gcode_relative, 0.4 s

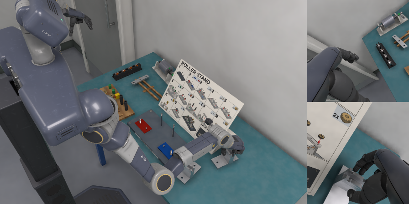R 607 -377 69, 1 0 -100, 98 -20 1, 39, tips 15 20 124, 24 73 125, 6 74 125, -10 40 66, -21 39 60. L 362 519 367, 0 0 -100, -100 0 0, 96, tips 15 11 123, 23 -104 125, 6 -106 125, -10 -40 66, -22 -39 60. Base. Camera -109 -733 1130, 42 56 -71, 79 -61 0

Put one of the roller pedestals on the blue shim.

T1 G91 G1 X0.0 Y0.0 Z0.0 A0.0 B0.0 C0.0 S28.1
T1 M100 (thumb) 0.1 3.1 0.0
T1 M100 (index) 0.0 -5.1 0.0
T1 M100 (middle) 0.0 -5.1 0.0
